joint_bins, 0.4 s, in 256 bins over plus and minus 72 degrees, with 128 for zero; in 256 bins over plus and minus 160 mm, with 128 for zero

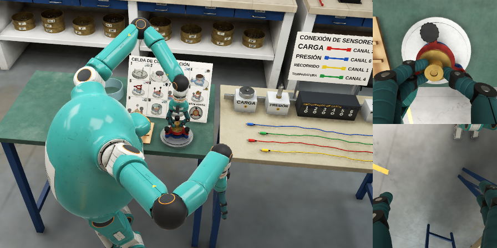R joints 64 110 -54 130 107 -81 -52, 297 -383 162, 0 0 -100, 0 100 0, 126, tips 0 -75 146, 12 74 147, -12 74 147. L joints 119 52 -114 116 -72 58 40, 376 118 92, -3 2 -100, 83 -56 -4, 18, tips 0 19 145, 12 -17 146, -12 -16 146. Torso joints 487. Base. Camera -189 -1078 1260, 34 67 -66, 91 -42 4

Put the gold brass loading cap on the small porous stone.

128 128 128 128 128 128 128 255 128 128 128 128 128 128 128 128 128 127 128 128 128 127 128 128 7 128 128 128 128 129 127 128 127 128 128 128 128 128
